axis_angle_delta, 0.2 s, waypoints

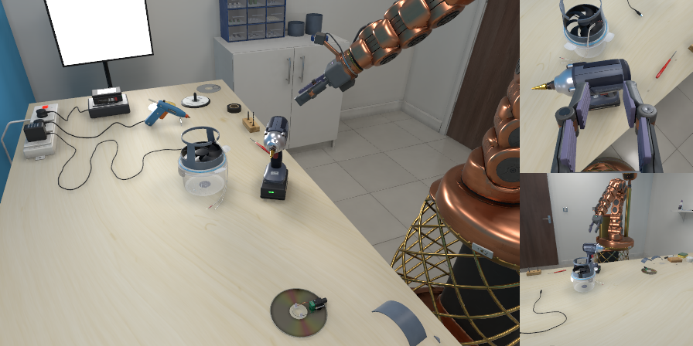R 420 -335 301, 58 -47 -66, -61 -79 2, 37. Camera 870 489 674, -31 -77 -55, -93 37 1

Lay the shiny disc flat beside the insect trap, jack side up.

position: 3.2 4.4 -1.0; rotation: 0.48 0.51 0.71 3.5
